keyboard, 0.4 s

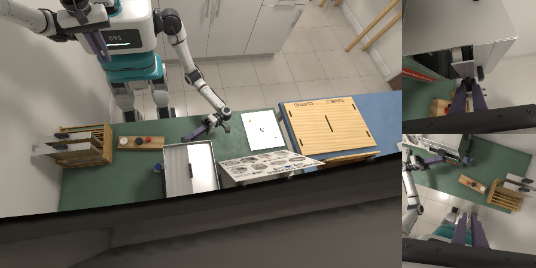R -305 556 520, 6 100 -7, -95 3 -32, 12. L -2 887 338, -79 -1 -62, 0 -100 2, 14. Base. Camera 1056, 7 92 39, 100 -8 0

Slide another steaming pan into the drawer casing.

L> d1 s9 x14
